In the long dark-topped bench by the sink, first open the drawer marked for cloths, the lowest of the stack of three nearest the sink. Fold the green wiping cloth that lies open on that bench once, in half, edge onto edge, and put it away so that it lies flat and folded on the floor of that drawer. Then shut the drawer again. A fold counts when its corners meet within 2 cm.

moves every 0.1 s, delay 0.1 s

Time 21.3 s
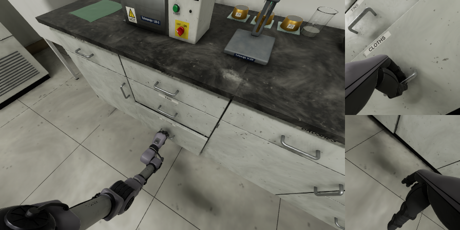C557 R556703195479590463544543579096t515488623i526605624m505606625r484606622l460602603e507635131 L491727352535571561466571438000t514461623i521449624m505451624r489448622l470446609e449653255 E529557

hold
L491498486
L484498473
L476498460
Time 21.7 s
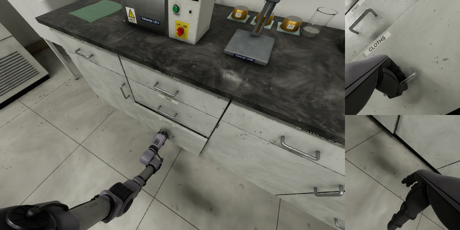C557 R556704195479591463544542579096t515488623i526605624m505606625r484606622l460602603e507635130 L490727350535571561466571438000t514461623i521449624m505450624r489448622l470446609e448654253 E529557

L471498452
L470498449
L470498450
L472498452
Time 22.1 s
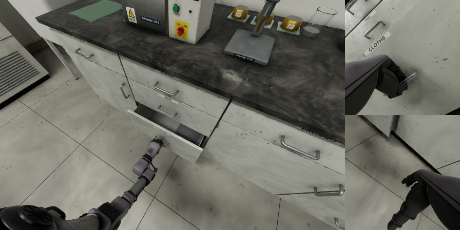C557 R556703195479590463544543579096t515488623i526605624m505606625r484606622l460602603e507635131 L481727334535571561466571438000t514461623i521449624m505450624r489447622l470446609e439656236 E529557

L472498452
L471498451
L471498450
L470498450
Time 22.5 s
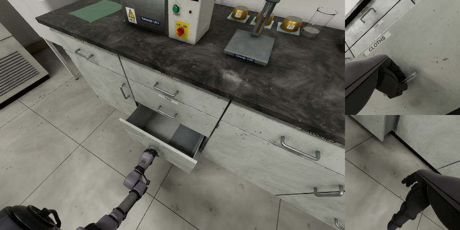C557 R556704195479590463544543579096t515488623i526605624m505606625r484606622l460602603e507635130 L471727317535571561466571438000t514461623i521449624m505450624r489447622l470445609e430655220 E529557

L471498450
L471498450
L470498450
L470498450
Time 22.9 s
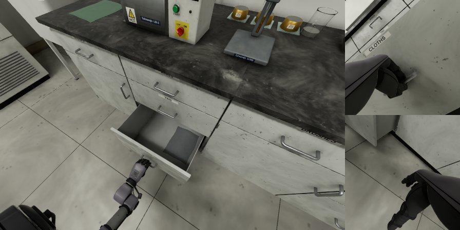C557 R556704195479590463544543579096t515488623i526605624m505606625r484606622l460602603e507635131 L461727300535571561466571438000t514461623i521449624m505450624r489447622l470445609e422651207 E529557

L470498450
L473498454
L476498460
L483498472
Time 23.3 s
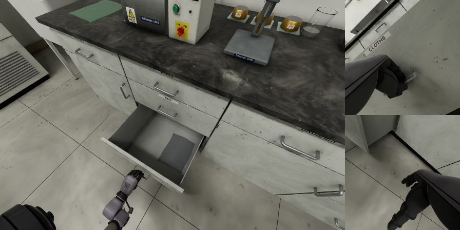C557 R556704195479590463544543579096t515488623i526605624m505606625r484606622l460602603e507635131 L452727284535570562466571438000t514461623i521449624m505450624r489447622l470445609e417645198 E529557

L490498484
hold
hold
L498500497500500500500
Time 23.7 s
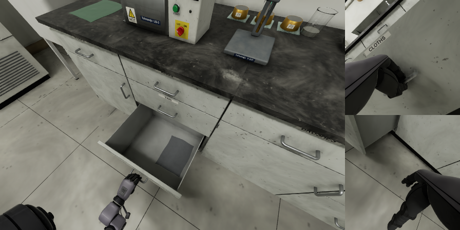C557 R556704195479590463544543579096t515488623i526605624m505606625r484606622l460602603e507635131 L449727281535570562466571438000t514461623i521449624m505450624r489448622l470445609e415644195 E529557

hold
hold
hold
hold
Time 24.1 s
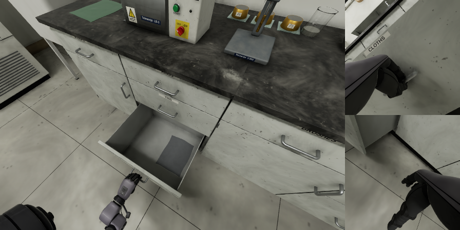C557 R556704195479590463544543579096t515488623i526605624m505606625r484606622l460602603e507635131 L450727281535570562465571439000t514460623i521449624m505451624r489448622l470445609e415644196 E529557

L499500499500500500500
hold
hold
hold
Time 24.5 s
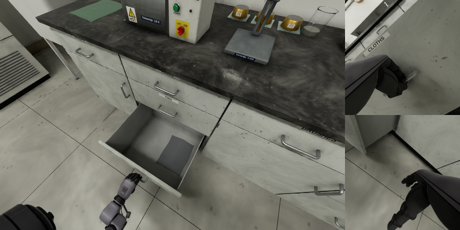C557 R556704195479590463544543579096t515488623i526605624m505606625r484606622l460602603e507635131 L450727281534570562464571440000t514460623i521449624m505451624r489448622l470445609e416644196 E529557

L499500500500500500500
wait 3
Lt504475487i499514493m500505497r500504498l500502499
Lt501492497i500504498m500501499r500501500l500501500
Lt500501500i500499500m500499500r500499500l500499500
hold
Li500499500m500499500r500499500l500499500
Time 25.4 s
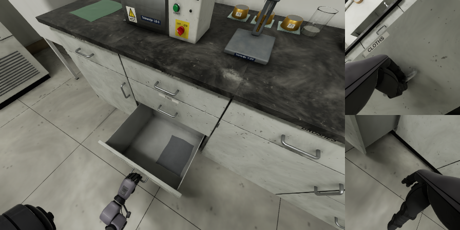C557 R556703195479590463544543579096t515488623i526605624m505606625r484606622l460602603e507635131 L450728281534570563464571440000t514461623i521448624m505450624r489448622l470444610e416644196 E529557

Lt500500499m500499500r500499500l500499500
Lt500503500i500497500m500496500r500496500l499497500
Lt500508500i501491500m500489500r499491499l499494500
Lt500512502i501487501m500486501l499493500
Lt501513501i501487501m500486501r499491500l498492500
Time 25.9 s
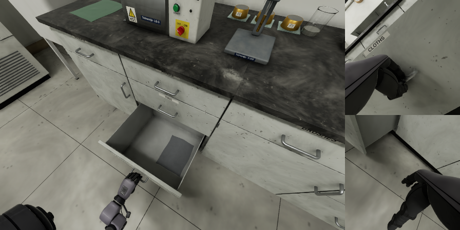C557 R556704195479590463544543579096t515488623i526605624m505606625r484606622l460602603e507635131 L450727281534570562464571440006t514465623i521444624m505445624r488443622l469440609e416644196 E529557

L501500500t501509501i501490501m500490501r499489500l498492500
Lt500504500l498493500
Lm500496501
Lm500496501
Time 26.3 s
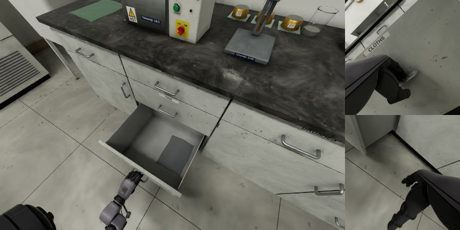C557 R556704195479590463544543579096t515488623i526605624m505606625r484606622l460602603e507635131 L450728281534570562464571440031t515477624i523430626m505432625r487430621l467430609e416644196 E529557

Lm500496501
hold
L499497499499500499500m500496501
L494487490498499498500m500496501
L489478481
L486475476m500501500
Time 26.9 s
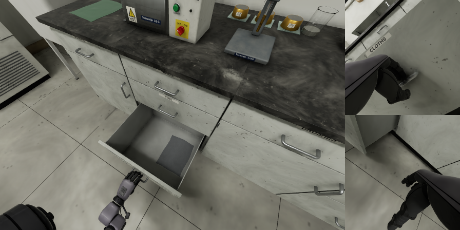C557 R556704195479590463544543579096t515488623i526605624m505606625r484606622l460602603e507635131 L449725280535570562466571438034t515478624i523429626m505428626r487428621l467428609e414642194 E529557

L487476478
L489477482
L493481488
L497490494
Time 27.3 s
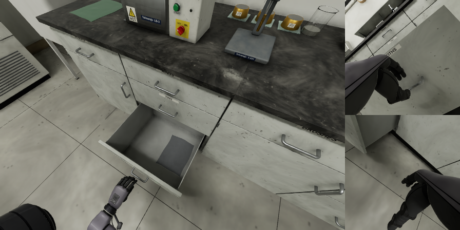C557 R556704195479590463544543579096t515488623i526605624m505606625r484606622l460602603e508635131 L443715270535571561466570438034t515478624i523429626m505428626r487428621l467428609e408633183 E529557

L499497498
hold
hold
hold
R500497500e500497500 L500497500e500497500
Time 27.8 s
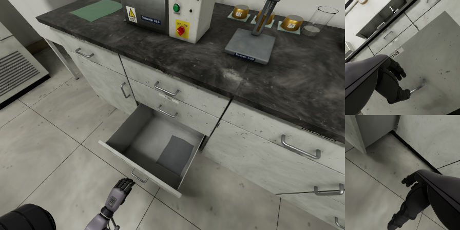C557 R556703195479590463544543579096t515488623i526605624m505606625r484606622l460602603e507635131 L442712269535571561466571438034t515478624i523429626m505428626r487428621l467428609e407631181 E529557

R500491500e500492500 L500491500e500491500
R500486500e500485500 L500486500e500485500
R500481500e500480500 L500481500e500481500
R500476500e500478500 L500476500e499477499
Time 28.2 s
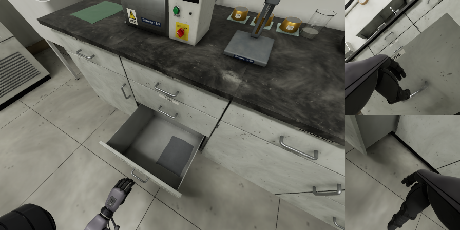C557 R556703195479590463544543579096t515488623i526605624m505606625r484606622l460602603e507635131 L442712269535571561466571438034t515478624i523429626m505428626r487428621l467428609e407630181 E529557

R500472500e500477499 L500472500e498474497
R500475500e500478500 L500475500e499476498
R500478500e500478500 L500478500e500478500
R500478500e500478500 L500478500e500478500
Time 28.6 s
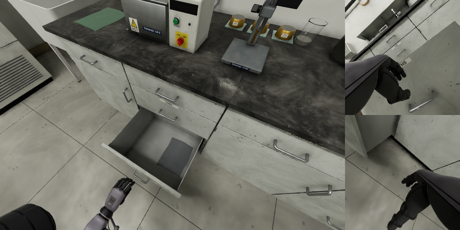C557 R556702195479590463544543579096t515488623i526605624m505606625r484606622l460602603e507635131 L442711269535571561466571438034t515478624i523429626m505428626r487428621l467428609e407629180 E529557

R500477500e500478500 L500477501e500477500
R500480500e500479500 L500480500e500479501
R500479500e500479500 L500479500e500479500
R500480500e500479500 L500480500e500479500
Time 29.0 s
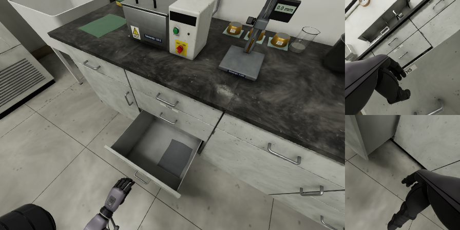C557 R556702195479590463544543579096t515488623i526605624m505606625r484606622l460602603e507635131 L442711269535571561466571438034t515478624i523429626m505428626r487428621l467428609e407629180 E529557

R500479500e500479500 L500479500e500479500
R500479500e500479500 L500479500e500479500
R500478500e500478500 L500478500e500478500
R500478500e500478500 L500478500e500478500
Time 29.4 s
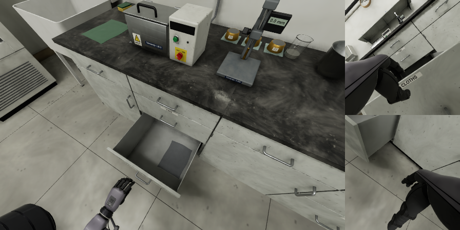C557 R556702195479590463544543579096t515488623i526605624m505606625r484606622l460602603e507635131 L442711269535571561466571438034t515478624i523429626m505428626r487428621l467428609e407629180 E529557

R500480500e500478500 L500480500e500479501
R500479500e500478500 L500479500e500479500
R500479500e500479500 L500479500e500479500
R500478500e500479500 L500478500e500478500
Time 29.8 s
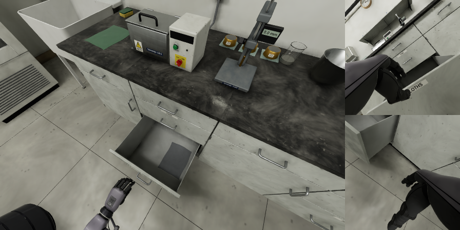C557 R556702195479590463544543579096t515488623i526605624m505606625r484606622l460602603e507635131 L442711269535571561466571438034t515478624i523429626m505428626r487428621l467428609e407630180 E529557

R500481500e500479500 L500481500e501480501
R500486500e500480501 L500486500e502483503
R500491500e500486501 L500491500e502489503
hold
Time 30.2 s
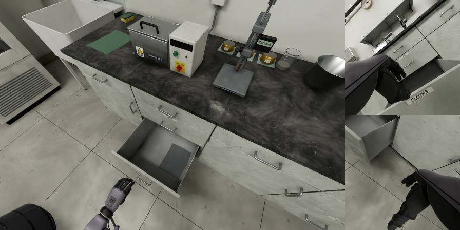C557 R556703195479590463544543579096t515488623i526605624m505606625r484606622l460602603e507635131 L442712269535571561466571438034t515478624i523429626m505428626r487428621l467428609e407630181 E529557

hold
hold
hold
hold
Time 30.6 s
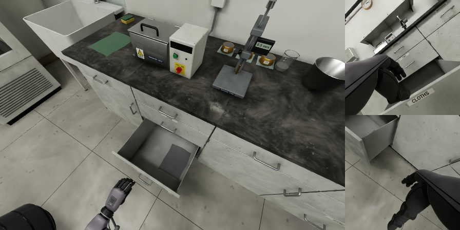C557 R556704195479590463544543579096t515488623i526605624m505606625r484606622l460602603e507635131 L442713269535571561466571438034t515478624i523429626m505428626r487428621l467428609e407631181 E529557

R500499500
R500496500e500496500 L500496500e500496500
R500491500e500491500 L500491500e500491500
R500485500e500485500 L500485500e500485500
R500481500e500481500 L500480500e500481500
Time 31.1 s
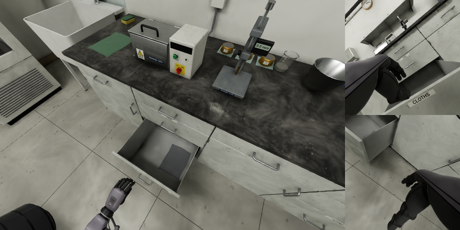C557 R556703195479590463544543579096t515488623i526605624m505606625r484606622l460602603e507635131 L442712269535571561466571438034t515478624i523429626m505428626r487428621l467428609e407631181 E529557

R500475500e500477499 L500475500e499476498
R500473500e500477499 L500473500e499475497
R500474500e500478499 L500475500e499476498
R500477500e500478500 L500477500e500477499
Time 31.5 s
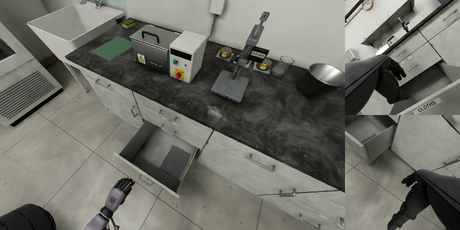C557 R556702195479590463544543579096t515488623i526605624m505606625r484606622l460602603e507635131 L442711269535571561466571438034t515478624i523429626m505428626r487428621l467428609e407630181 E529557

R500479500e500478500 L500479500e500478500
R500478500e500478500 L500478500e500478500
R500477500e500478500 L500477500e500478500
R500478500e500478500 L500478500e500478499
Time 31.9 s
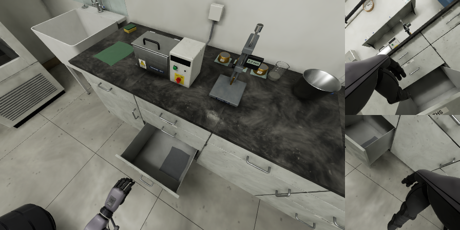C557 R556702195479590463544543579096t515488623i526605624m505606625r484606622l460602603e507635131 L442711269535571561466571438034t515478624i523429626m505428626r487428621l467428609e407630180 E529557

R500479500e500478500 L500479500e500479500
R500480500e500479500 L500480500e500479500
R500479500e500479500 L500479500e500479500
R500479500e500478500 L500478500e500478500
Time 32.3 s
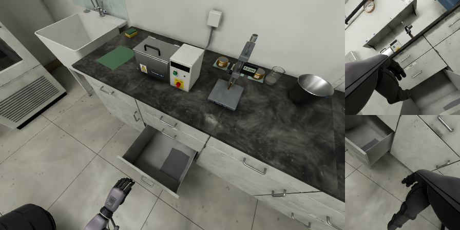C557 R556702195479590463544543579096t515488623i526605624m505606625r484606622l460602603e507635131 L442711269535571561466571438034t515478624i523429626m505428626r487428621l467428609e407630180 E529557

R500478500e500478500 L500478500e500478500
R500478500e500478500 L500478500e500478500
R500479500e500479500 L500479500e500479500
R500480500e500479500 L500480500e500480500
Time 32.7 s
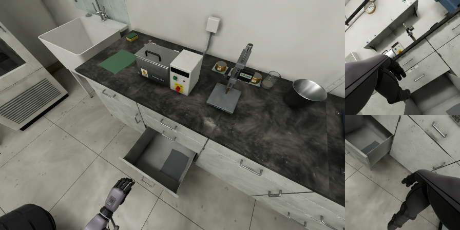C557 R556702195479590463544543579096t515488623i526605624m505606625r484606622l460602603e507634131 L442711269535571561466571438034t515478624i523429626m505428626r487428621l467428609e407628180 E529557

R500480500e500479500 L500480500e500480500
R500481500e500479500 L500481500e501480501
R500486500e500480501 L500486500e502483503
R500492500e500487501 L501492500e502490503
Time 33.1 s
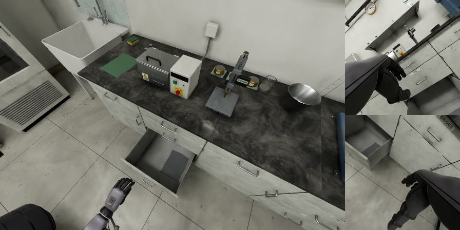C557 R556702195479590463544543579096t515488623i526605624m505606625r484606622l460602603e507635131 L442711269535571561466571438034t515478624i523429626m505428626r487428621l467428609e407630181 E529557

hold
R500499500 L500499500
hold
hold
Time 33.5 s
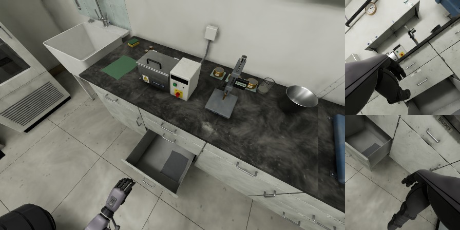C557 R556704195479590463544543579096t515488623i526605624m505606625r484606622l460602603e507635131 L443713269535571561466571438034t515478624i523429626m505428626r487428621l467428609e407631181 E529557

hold
B500501500
B500505500
B501511499
B502518498
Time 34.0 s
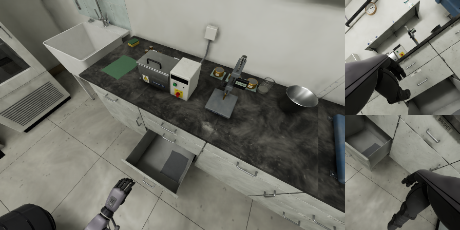C557 R556704195479590463544543579096t515488623i526605624m505606625r484606622l460602603e507635131 L443713269535571561466571438034t515478624i523429626m505428626r487428621l467428609e407631181 E529557

B502526497
B502533497
B503539496
B504543495
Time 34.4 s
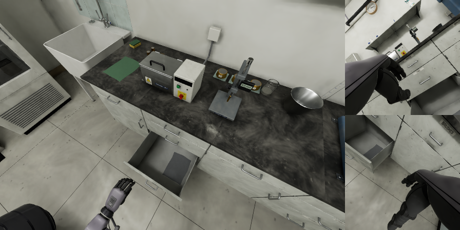C557 R556704195479590463544543579096t515488623i526605624m505606625r484606622l460602603e507635131 L443713269535571561466571438034t515478624i523429626m505428626r487428621l467428609e407631181 E529557

B504549495
B505555495
B505559494
B505563493
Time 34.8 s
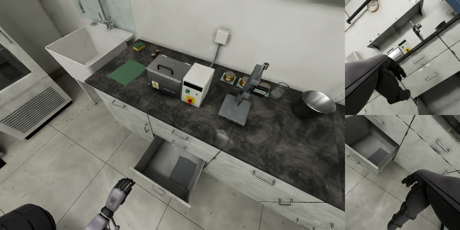C557 R556704195479590463544543579096t515488623i526605624m505606625r484606622l460602603e507635131 L443713269535571561466571438034t515478624i523429626m505428626r487428621l467428609e407631181 E529557

B506566493
B506570493
B506571493
B506573493
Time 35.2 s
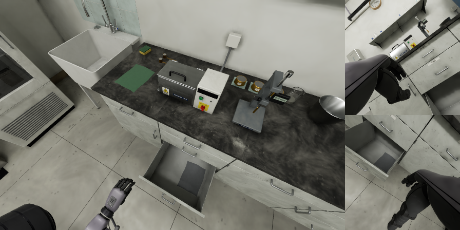C557 R556704195479590463544543579096t515488623i526605624m505606625r484606622l460602603e507635131 L443713269535571561466571438034t515478624i523429626m505428626r487428621l467428609e407631181 E529557

B507576492
B507576492
B506575492
B506574493
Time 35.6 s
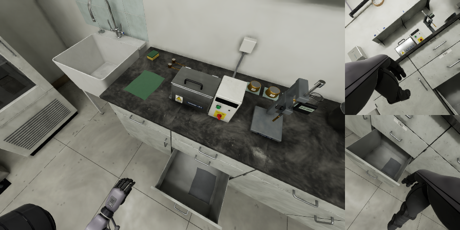C557 R556704195479590463544543579096t515488623i526605624m505606625r484606622l460602603e508635131 L442712269535571561466571438034t515478624i523429626m505428626r487428621l467428609e407631181 E529557

B506573493
B506571493
B506567493
B506563493
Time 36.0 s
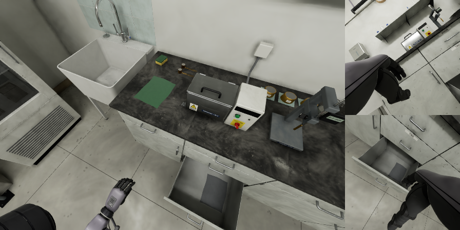C557 R556704195479590463544543579096t515488623i526605624m505606625r484606622l460602603e508635131 L442712269535571561466571438034t515478624i523429626m505428626r487428621l467428609e407631181 E529557

B505561494
B505556494
B504550495
B504545495
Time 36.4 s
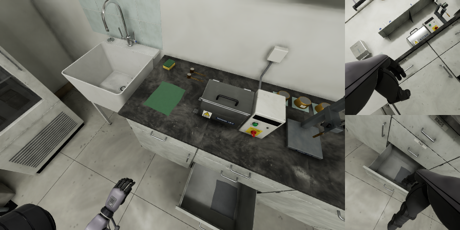C557 R556704195479590463544543579096t515488623i526605624m505606625r484606622l460602603e508635131 L442712269535571561466571438034t515478624i523429626m505428626r487428621l467428609e407631181 E529557

B503539496
B503533497
B502527497
B502521498
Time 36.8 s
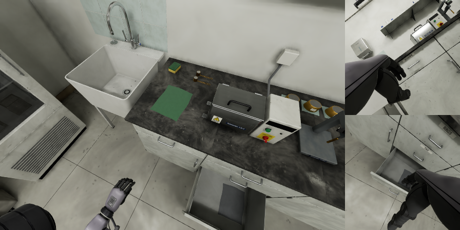C557 R556704195479590463544543579096t515488623i526605624m505606625r484606622l460602603e506635132 L442712269535571561466571438034t515478624i523429626m505428626r487428621l467428609e406631182 E529557

B501513499
B500506499
hold
hold
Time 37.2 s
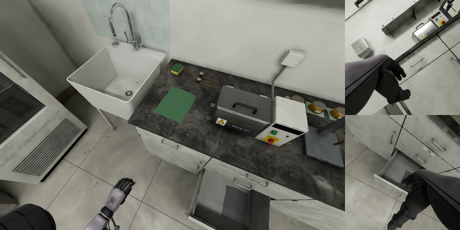C557 R556704195479590463544543579096t515488623i526605624m505606625r484606622l460602603e507635131 L442712269535571561466571438034t515478624i523429626m505428626r487428621l467428609e407631181 E529557

hold
hold
hold
hold
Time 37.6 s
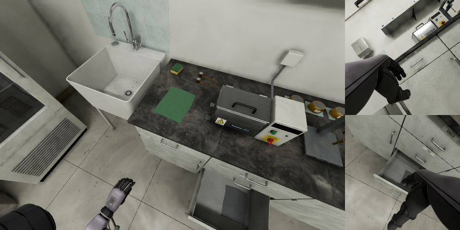C557 R556704195479590463544543579096t515488623i526605624m505606625r484606622l460602603e507635131 L442712269535571561466571438034t515478624i523429626m505428626r487428621l467428609e407631181 E529557

Lt500500501
Lt500505501i501493501m500497500r500503499
Lt500516502i502481502m500487501r501516491l502509498
Lt500527500i502475501m500475501r502530471l505527485
Lt501528498i502478498m500471499r501527454l506533466
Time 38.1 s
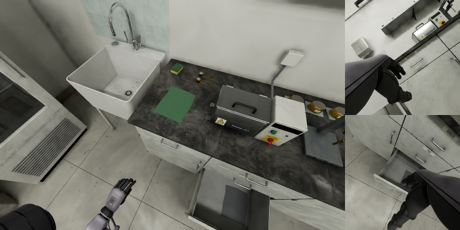C557 R556704195479590463544543579096t515488623i526605624m505606625r484606622l460602603e507635131 L442712269535571561466571438056t515488626i524415628m505420627r488440615l468435608e407631181 E529557

Li502485496m500479498r500513460l504521458
Lr500502480l501507471
Lt500503499r500501494l500500487
Lr500499496l500500495
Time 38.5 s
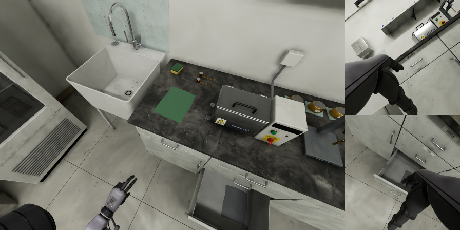C557 R556704195479590463544543579096t515488623i526605624m505606625r484606622l460602603e507635131 L442712269535571561466571438096t515511623i525399626m505394625r489461570l473464564e407631181 E529557

L501498502t500494501i500499499m500503500l500499496
L505493509502500499500t500490501i500503499m500506500
L510486518504500498500t500488501i500505499m500509500
L515477528505500497500t500489500i499507499m500510500
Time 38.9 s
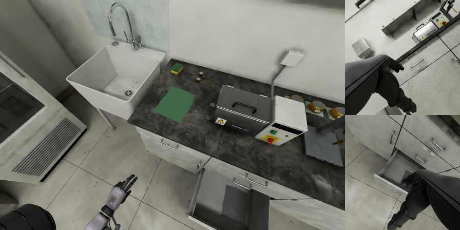C557 R556704195479590463544543579096t515488623i526605624m505606625r484606622l460602603e507635131 L444711271536569563467572439088t515504624i525402626m505398625r489460566l473463559e407631181 E529557

L519471534506500497500t500490500i499508500m500511500
L520468537507500497500t500490500i499510500m500511500
L520468536507499497500i499510500m500511500
L519467535506499497500t500494500i499509500m500510500
